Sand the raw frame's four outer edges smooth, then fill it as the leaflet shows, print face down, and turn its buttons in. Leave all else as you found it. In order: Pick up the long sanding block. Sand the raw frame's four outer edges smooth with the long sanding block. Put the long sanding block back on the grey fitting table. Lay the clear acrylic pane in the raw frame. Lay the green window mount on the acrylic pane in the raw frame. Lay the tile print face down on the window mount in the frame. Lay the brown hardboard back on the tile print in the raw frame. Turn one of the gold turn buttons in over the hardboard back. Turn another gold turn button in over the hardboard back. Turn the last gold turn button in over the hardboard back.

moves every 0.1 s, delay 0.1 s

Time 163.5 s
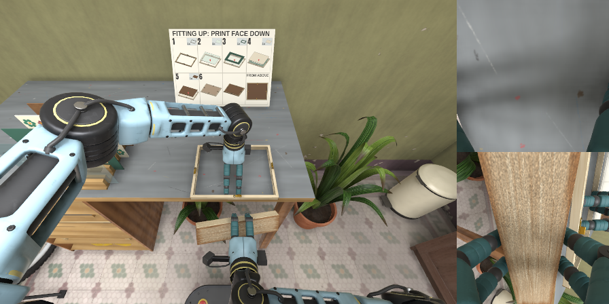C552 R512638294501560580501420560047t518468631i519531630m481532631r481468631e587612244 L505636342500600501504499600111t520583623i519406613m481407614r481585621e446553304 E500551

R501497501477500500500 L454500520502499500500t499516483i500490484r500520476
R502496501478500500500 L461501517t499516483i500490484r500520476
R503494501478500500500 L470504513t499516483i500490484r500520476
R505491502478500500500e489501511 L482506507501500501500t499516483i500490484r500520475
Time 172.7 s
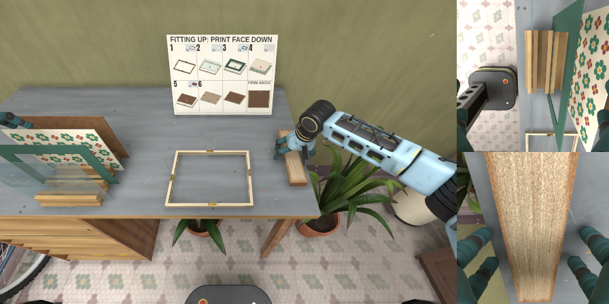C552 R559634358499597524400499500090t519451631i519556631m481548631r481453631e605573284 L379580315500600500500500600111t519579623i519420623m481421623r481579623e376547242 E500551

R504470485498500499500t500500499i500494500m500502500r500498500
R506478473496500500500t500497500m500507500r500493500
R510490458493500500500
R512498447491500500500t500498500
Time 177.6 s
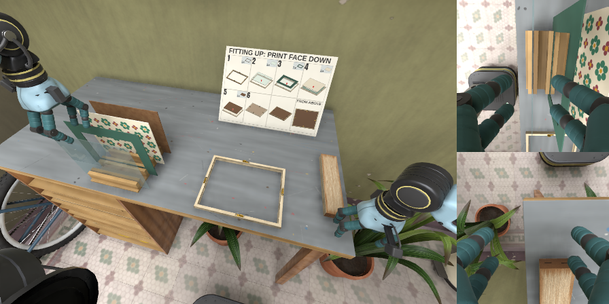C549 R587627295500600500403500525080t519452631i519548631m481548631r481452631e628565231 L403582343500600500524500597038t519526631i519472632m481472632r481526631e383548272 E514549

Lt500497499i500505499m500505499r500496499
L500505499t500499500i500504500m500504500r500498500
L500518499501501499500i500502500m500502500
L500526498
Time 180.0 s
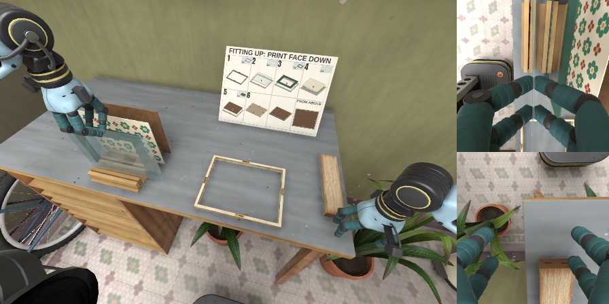C549 R587627295500600500403500525080t519452631i519548631m481548631r481452631e628565231 L423579339500600504521496598000t519506629i519495629m481495629r481507629e383546274 E514549

L563502485503496499500e511486520
L563502485503496498500e514484523
Re501496501 L563501486503496498500e518481526
L563502486502496498500e523479530
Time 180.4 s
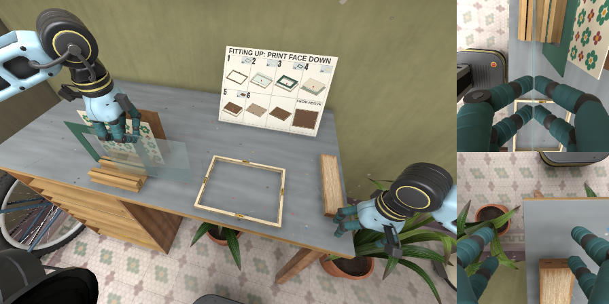C549 R587627295500600500403500525080t519452631i519548631m481548631r481452631e628565231 L445580334500600507516493598000t519506629i519495629m481495629r481507629e387542281 E514549

L563502486502496498500
L563502486502496498500
L564502485503496498500
L563502487503496499500
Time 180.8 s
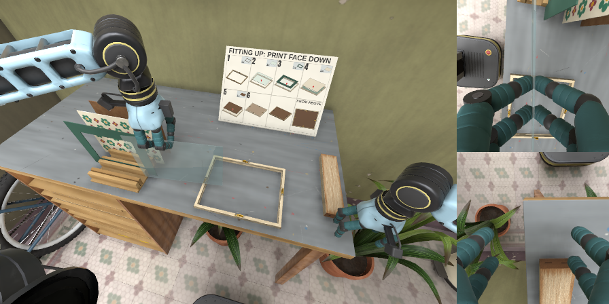C549 R587627295500600500403500525080t519452631i519548631m481548631r481452631e628564231 L466581330500600510511490599000t519506629i519495629m481495629r481507629e396535292 E514549

L563503490503496499500
L561504499503497498500e550482529
L560505509503497498500
L558505519503496498500
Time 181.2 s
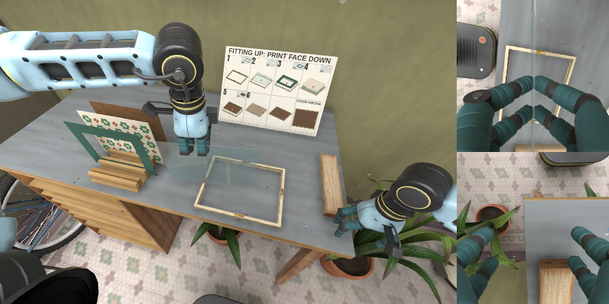C549 R587627295500600500403500525080t519452631i519548631m481548631r481452631e628564231 L488582328499599513507487599000t519506629i519495629m481495629r481507629e411528303 E514549

L556506525503496498500
L550508526503496498500
L543510523503497498500
L529511515
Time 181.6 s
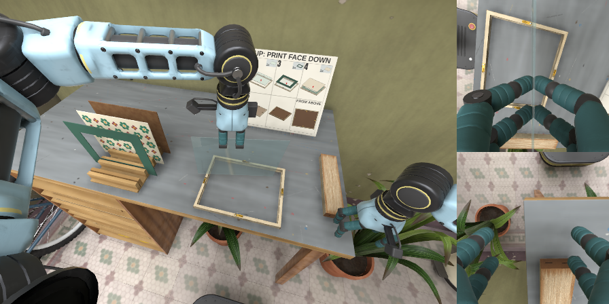C549 R587627295500600500403500525080t519452631i519548631m481548631r481452631e628564231 L507585337499599515502485599000t519506629i519495629m481495629r481507629e430526311 E514549

L515511508
L504507503
L500504500
hold
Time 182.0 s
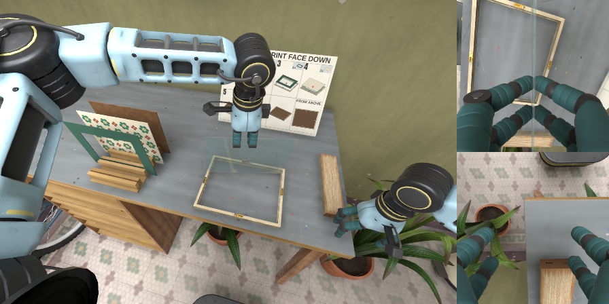C549 R587627295500600500403500525080t519452631i519548631m481548631r481452631e628564231 L513588340500599517501483599000t519506629i519495629m481495629r481507629e438527313 E514549

hold
Lt500483491
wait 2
L497499500
hold
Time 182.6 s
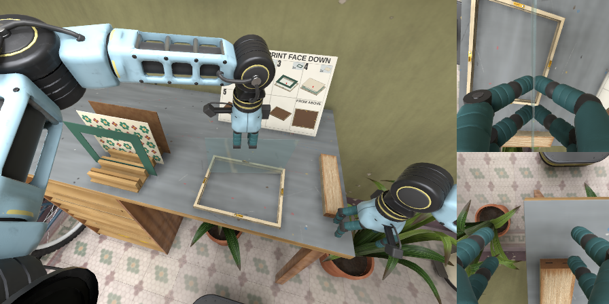C549 R587627295500600500403500525080t519452631i519548631m481548631r481452631e628564231 L513589340500599517501483599000t519507629i519495629m481495629r481507629e438528313 E514549

L497499500501500500500
L498499499
hold
hold
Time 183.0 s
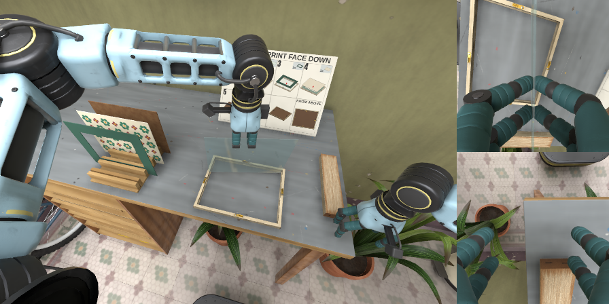C549 R587627295500600500403500525080t519452631i519548631m481548631r481452631e628564231 L512589340500598518501482598000t519507629i519495629m481495629r481507629e438527313 E514549

L498505500501500498500
L498510500501500496500
L498513500
L498511500501500498500
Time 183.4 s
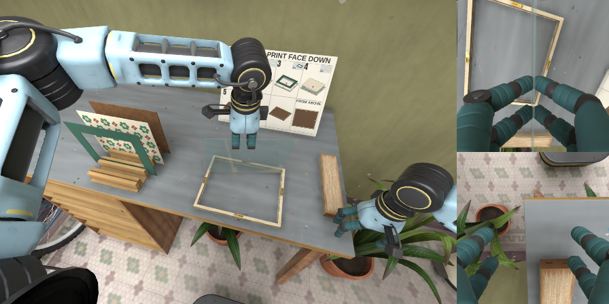C549 R587627295500600500403500525080t519452631i519548631m481548631r481452631e628564231 L512590340502598519501481598000t519507629i519495629m481495629r481507629e436528313 E514549

L499507500
L499503501
L500500505500504500500
L500499511500508500500
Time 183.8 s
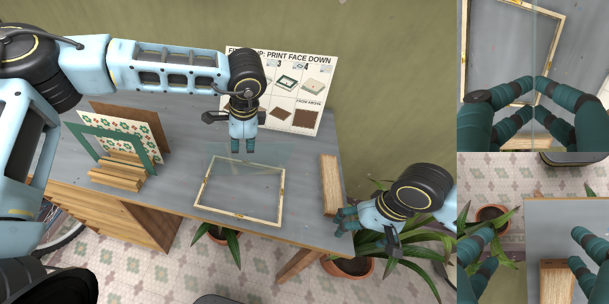C549 R587627295500600500403500525080t519452631i519548631m481548631r481452631e628564231 L512593341503598519500481598000t519507629i519495629m481495629r481507629e436530314 E514549

L500499516500511500500
L500499519501512499500
L500499519501512499500
L500499518501511500500
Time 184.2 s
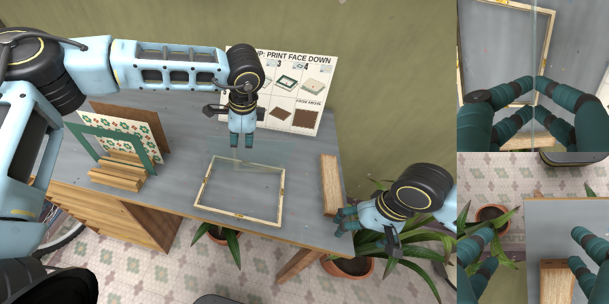C549 R587627295500600500403500525080t519452631i519548631m481548631r481452631e628564231 L512593346505598518511481598000t519507629i519495629m481495629r481507629e436531314 E514549

L500500515500509500500t500484492r500472481
L500501512500507500500
L500502508
L499503504502502500500t500488494i500521488m500520488r500477487
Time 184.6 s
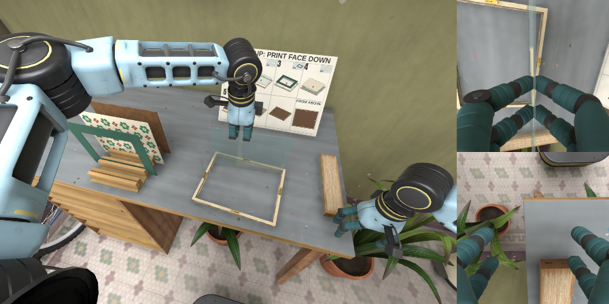C549 R587627295500600500403500525080t519452631i519548631m481548631r481452631e628564231 L513593352508598517522481596000t519506629i519495629m481495628r481507629e437533315 E514549

L498501496507500500500t500496498i500507496m500507496r500492496
L497500487511499500500t500501500i500499500m500499500r500501500
L496501483511499500500t500503500i500497500m500497500r500503500
L495503481508499500500t500500499i500500499m500499500r500501500e491492496
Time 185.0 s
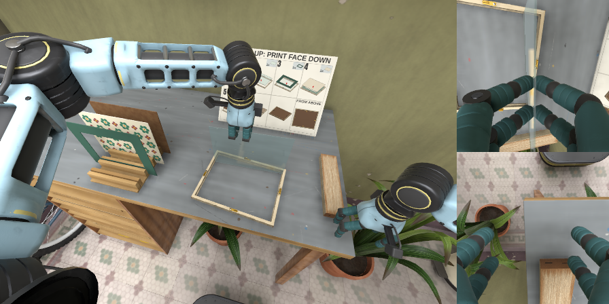C549 R587627295500600500403500525080t519452631i519548631m481548631r481452631e628564231 L513594352508597523523475594000t519508630i519493629m481494629r481508629e436532314 E514549

L495507480506500499500t500501500i500499500m500498500r500502500
L494510479506500499500t500506500i500494500m500494500r500506500
L493515477505500499500t500521501i500477501m500479501r500519501
L492519475504500499500t500510501i500490501m500491501r500507501
